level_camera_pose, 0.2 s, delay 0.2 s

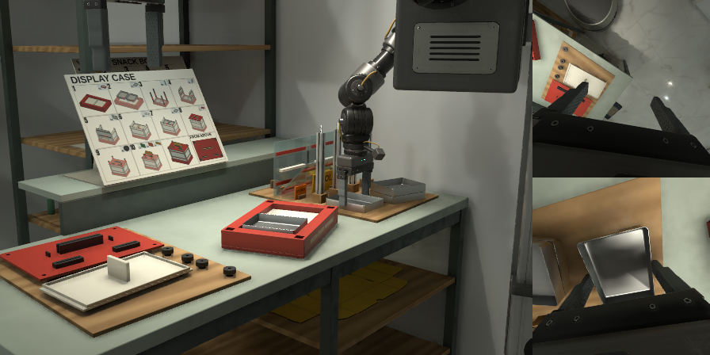R 238 422 1627, 0 100 0, -66 0 -75, 100. L -180 27 832, 0 100 0, -38 0 -93, 110. Base. Camera 454, 0 22 98, 100 0 0
R560606657500600500434500425100 L455507458500600500462500407110 B500500500

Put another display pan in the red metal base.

R560603657500600500434500425094
